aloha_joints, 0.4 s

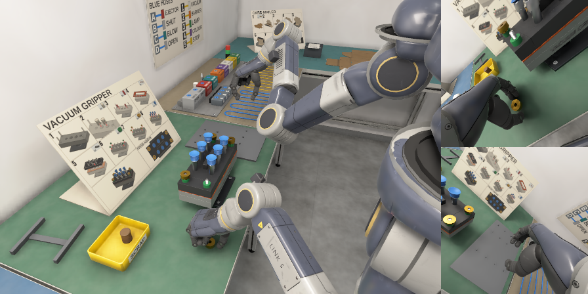R joints 14 51 47 91 -2 -112 -65, 467 -454 1003, 0 0 -100, 98 18 0, 37, tips 15 21 124, 24 73 125, 6 73 126, -10 41 66, -22 39 60. L joints -108 -1 64 103 -25 -76 44, 389 11 816, 0 0 -100, -100 0 0, 36, tips 16 -21 124, 24 -72 126, 6 -73 125, -10 -40 66, -21 -39 60. Torso joints 616. Base. Camera 194 401 1411, 32 -75 -57, -92 -40 0
[-1.883, -0.011, 1.116, 1.803, -0.436, -1.325, 0.776, 0.38, 0.016, -0.021, 0.124, 0.024, -0.072, 0.126, 0.006, -0.073, 0.125, -0.010, -0.040, 0.066, -0.021, -0.039, 0.060, 0.239, 0.890, 0.823, 1.588, -0.035, -1.960, -1.133, 0.38, 0.015, 0.021, 0.124, 0.024, 0.073, 0.125, 0.006, 0.073, 0.126, -0.010, 0.041, 0.066, -0.022, 0.039, 0.060, 0.616, 0.000, 0.000, 0.000]

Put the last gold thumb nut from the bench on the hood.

[-1.883, -0.011, 1.116, 1.803, -0.436, -1.325, 0.776, 0.25, 0.015, -0.028, 0.124, 0.024, -0.065, 0.126, 0.006, -0.067, 0.125, -0.010, -0.040, 0.066, -0.021, -0.039, 0.060, 0.239, 0.890, 0.823, 1.588, -0.035, -1.960, -1.133, 0.38, 0.015, 0.020, 0.124, 0.024, 0.072, 0.125, 0.006, 0.073, 0.126, -0.010, 0.041, 0.065, -0.021, 0.039, 0.060, 0.616, 0.000, 0.000, 0.000]
